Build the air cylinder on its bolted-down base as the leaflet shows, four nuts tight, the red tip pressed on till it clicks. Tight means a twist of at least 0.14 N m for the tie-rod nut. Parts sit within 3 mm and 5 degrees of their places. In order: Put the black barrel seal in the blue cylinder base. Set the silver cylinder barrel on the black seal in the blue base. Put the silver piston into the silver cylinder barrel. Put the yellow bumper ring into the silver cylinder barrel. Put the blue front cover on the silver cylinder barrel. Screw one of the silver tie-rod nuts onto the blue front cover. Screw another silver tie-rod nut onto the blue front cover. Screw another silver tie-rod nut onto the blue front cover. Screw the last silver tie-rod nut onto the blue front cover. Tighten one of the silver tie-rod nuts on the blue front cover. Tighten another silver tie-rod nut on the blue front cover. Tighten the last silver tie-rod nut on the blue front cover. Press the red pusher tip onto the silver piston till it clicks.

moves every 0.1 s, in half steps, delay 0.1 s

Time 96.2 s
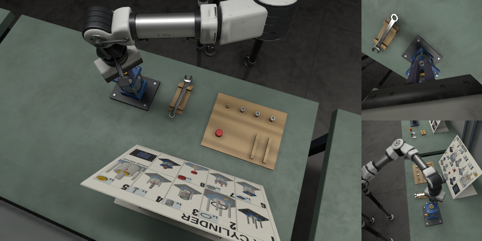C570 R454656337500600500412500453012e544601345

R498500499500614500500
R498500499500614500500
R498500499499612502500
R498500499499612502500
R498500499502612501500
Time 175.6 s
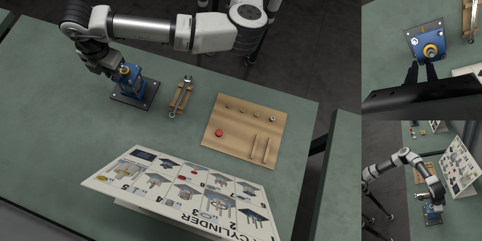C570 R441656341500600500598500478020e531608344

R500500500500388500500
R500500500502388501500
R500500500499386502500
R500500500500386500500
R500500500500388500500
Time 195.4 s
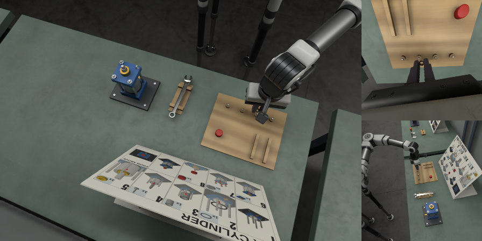C570 R551675320500600499401500515012e616609383

R398470535500462500500
R398470535500464500500e452472454
R398470533500464500500
R396470532500462500500e441476451
R396470532499462502500e438498446
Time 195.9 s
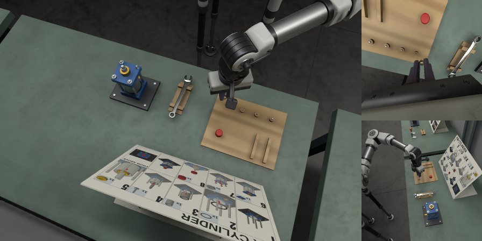C570 R522666329500600500402500479012e600599368

R398470535499462502500e435496449
R398470533500462500500e426488451
R398468533500464500500e420498450
R396470532500464500500e417498453
R396470532499462502500e412502456
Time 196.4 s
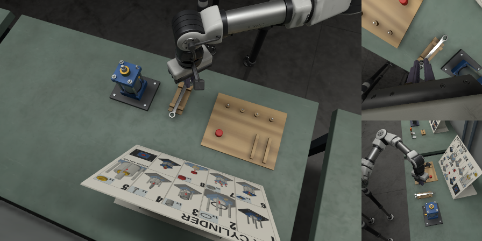C570 R497659337500600500413500450012e585599358

R396470532499462502500e407500461
R398472533499462502500e405496468
R400474531500464500500e404478480
R411482530500468500500
R425492525499472502500
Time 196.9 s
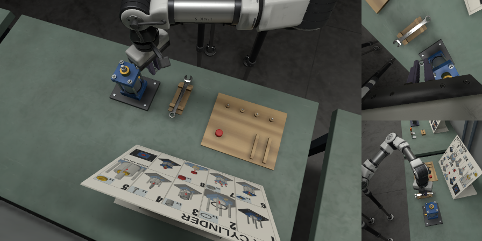C570 R471652345500600500434500425012e561597349

R448502517499478502500
R468506510502486501500
hold
R496502501
hold
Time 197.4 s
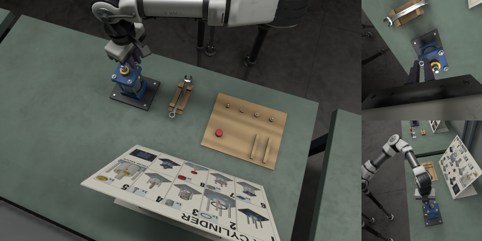C570 R459651349500600501448501415012e549594348

hold
hold
R500504500
R500506500
R500508500
R500510500
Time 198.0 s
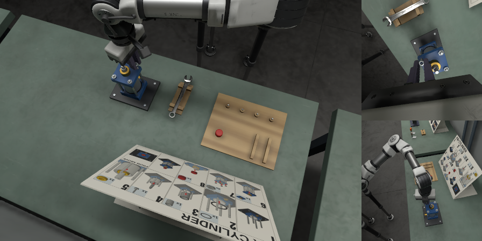C570 R458652349500600500448500415012e549594347

R500512500
R500510500
R500508500
R500506500
R500504500
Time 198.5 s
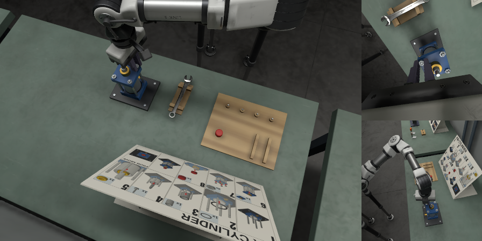C570 R458655349500600500448500415012e549595347

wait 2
R500504500500544500500
R500504500500588500500
R500504500500610500500
R500504500499612502500e499538487
R498502499499612502500
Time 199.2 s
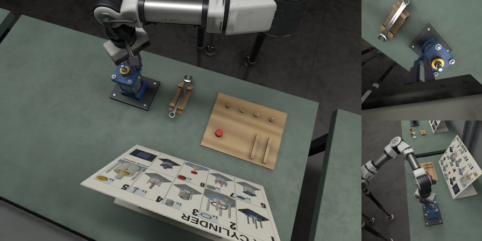C570 R458655349500600500414500449012e549599346

R498502499500612500500
R499502498500612500500
R499502498500614500500
R499502498499614502500
R498502499499612502500e496532493
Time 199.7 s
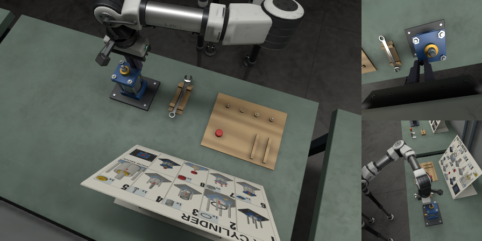C570 R459655349500600500415500553012e548608343

R498502499499612502500
R496502499500612500500e501510498
R496502499500612500500e499492502
R496500499500612500500
R496500499500614500500
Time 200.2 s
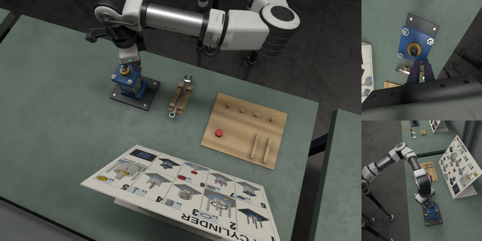C570 R459655349500600500498500600012e548611343

R498500499500614500500e500500500
R498500501499612502500e501490502
R498500501500612500500
R498500501500612500500
R498500501502614501500e498494501
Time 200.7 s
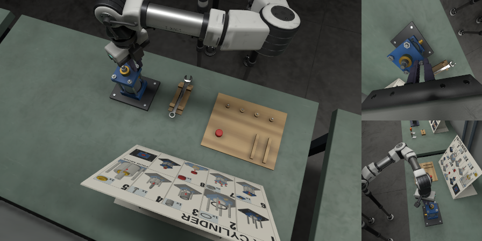C570 R459655349500600500583500556012e548612342

R498500501502614501500
R498500501500612500500
R498500501500612500500e496504499
R498500501500612500500e503484503
R499500502500612500500
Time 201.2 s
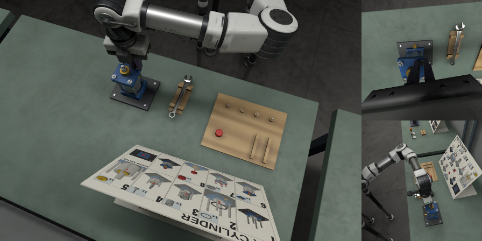C570 R458655349500600500595500470012e547612342

R499498502500612500500
R499498502500612500500
R499498502500604500500
R500498500500566500500
R500498500500526500500
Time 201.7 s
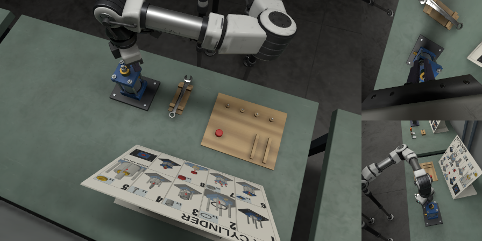C570 R458655349500600500522500402012e547615342

hold
hold
R500498500500500500514
R500498500500500500508
hold
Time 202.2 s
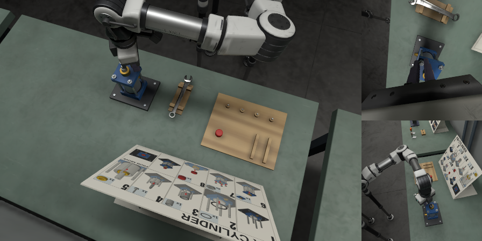C570 R458655349500600500517500401013e547615342

hold
hold
hold
R500500500500492500500
R500500500500456500500
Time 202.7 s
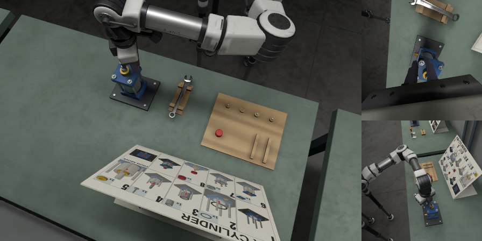C570 R458655349500600500519500402020e547615342

R500500500500414500500
R500500500500392500500
R500500500500388500500
R500500500500388500500
R500500500502388501500
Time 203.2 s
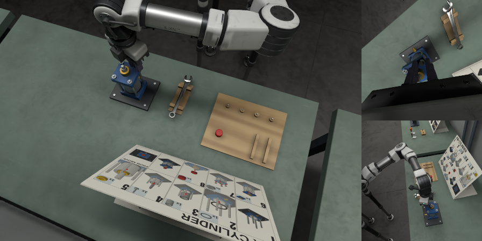C570 R458655349500600500588500452020e548609343

R500500500499386502500
R500500500500386500500
R500500500500388500500
R500500500502388501500
R502500501500388500500
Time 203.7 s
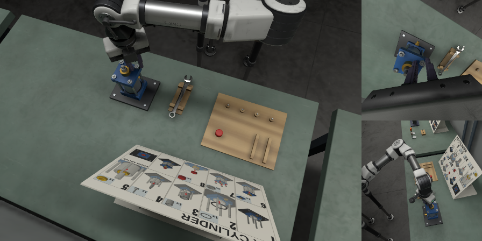C570 R458655349500600500592500540020e548603344

R500500500499386502500
R500500500499386502500e501494502
R500500500500388500500
R500500500502388501500e501506498
R500498500500388500500e501504498
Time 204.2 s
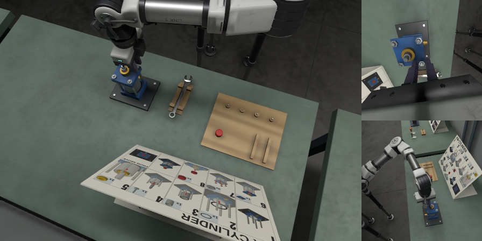C570 R458655349500600500505500600020e549598346

R500500500500388500500
R498500499500388500500e498502499
R500500500500386500500e500502500
R500500500500386500500e500500500
R500500500500386500500e501504498
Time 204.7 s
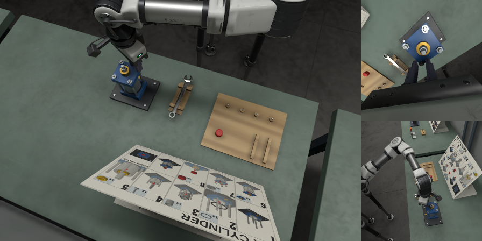C570 R458655349500600500418500558020e549598346

R500500500500388500500
R500502500500388500500e500502500
R500500500500388500500e501504498
R499500502500388500500
R500500500500394500500e501488504
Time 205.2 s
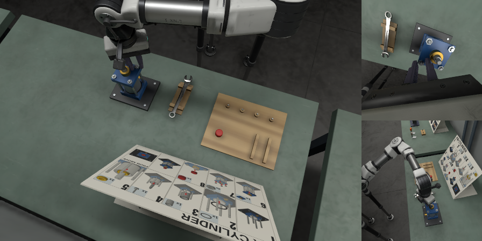C570 R458655349500600500407500462020e549598346

R500500500500432500500
R500500500500472500480
hold
hold
hold
